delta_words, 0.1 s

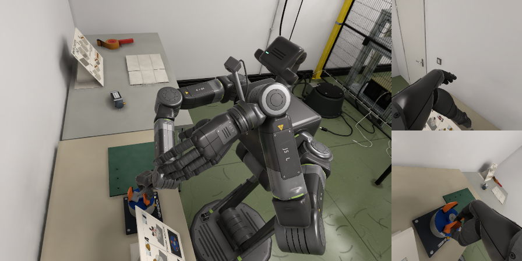R -126 850 558, 0 100 -1, -69 1 73, 7, tips 14 31 123, 15 62 126, 7 45 63, -11 43 56, -22 42 51. L -19 399 377, -76 64 15, 35 20 92, 96, tips 15 12 123, 21 -106 124, 4 -106 125, -13 -107 122, -28 -104 102. Base. Camera 1818, 5 67 74, 100 -7 0

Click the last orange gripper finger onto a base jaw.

R down 1 open 2t500498500i500501499m500500500r500500500l501499501 L right 0
